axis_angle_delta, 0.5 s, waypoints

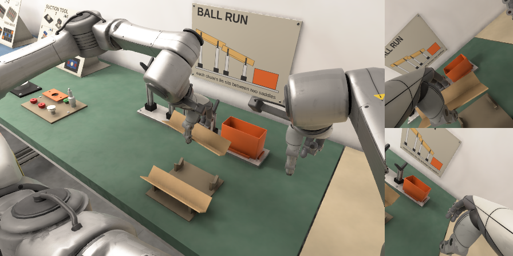R 528 -410 992, 0 0 -100, 100 3 0, 54, tips 13 16 134, 26 86 135, 7 86 135, -11 44 71. L 521 -152 944, -1 7 -100, -100 -1 1, 41, tips 14 -21 134, 25 -77 135, 6 -77 135, -11 -79 131. Base. Camera 41 -498 1387, 65 49 -58, 61 -79 1

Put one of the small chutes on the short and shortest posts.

right position: 0.0 0.0 0.0; rotation: -0.99 0.10 0.13 0.1; gripper: 5.5; thumb: -0.1 0.0 0.0; index: 0.0 0.1 0.0; middle: 0.0 0.0 0.0; ring: 0.0 0.0 0.0
left position: 6.1 5.9 5.5; rotation: 0.54 0.80 0.28 7.4; gripper: 2.6; thumb: -0.3 -1.4 -0.3; index: -0.1 0.8 -0.1; middle: 0.0 0.3 -0.1; ring: 0.0 0.1 0.1
base: 0.0 0.0 0.0
